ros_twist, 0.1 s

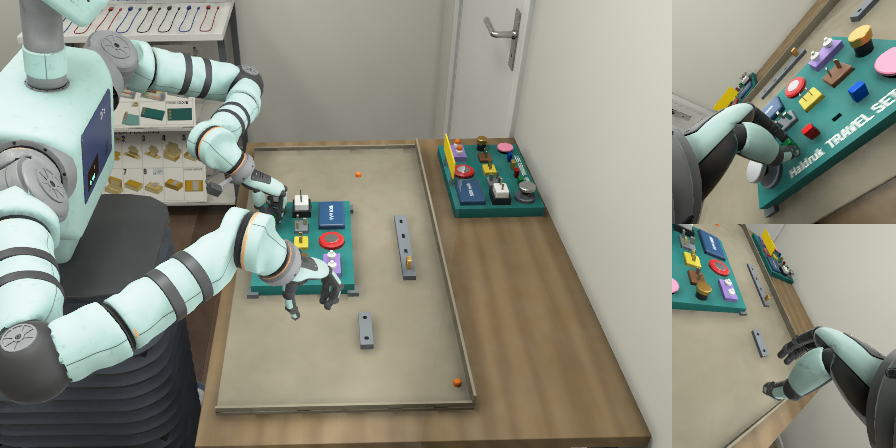R 483 -288 948, 0 0 -100, 85 52 0, 39, tips 12 14 105, 18 65 106, 4 65 105. L 403 75 851, 6 -1 -100, -100 -5 -6, 0, tips 15 -30 104, 13 -46 106, 6 -38 53. Base. Camera 514 -1069 1670, 1 81 -59, 100 -2 -1

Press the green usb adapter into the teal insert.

right_twist: {linear: {x: 0.000, y: 0.000, z: 0.000}, angular: {x: 0.00, y: 0.00, z: 0.00}}
right_gripper: {position: 0.039}
right_thumb: {thumb_x: 0.000, thumb_y: 0.000, thumb_z: 0.000}
right_index: {index_x: 0.000, index_y: 0.000, index_z: 0.000}
right_middle: {middle_x: 0.000, middle_y: 0.000, middle_z: 0.000}
left_twist: {linear: {x: 0.006, y: 0.007, z: -0.016}, angular: {x: 0.00, y: 0.00, z: 0.00}}
left_gripper: {position: 0.000}
left_thumb: {thumb_x: 0.000, thumb_y: 0.000, thumb_z: 0.000}
left_index: {index_x: 0.000, index_y: 0.000, index_z: 0.000}
left_middle: {middle_x: 0.000, middle_y: 0.000, middle_z: 0.000}
cmd_vel: {linear: {x: 0.000, y: 0.000}, angular: {z: 0.00}}
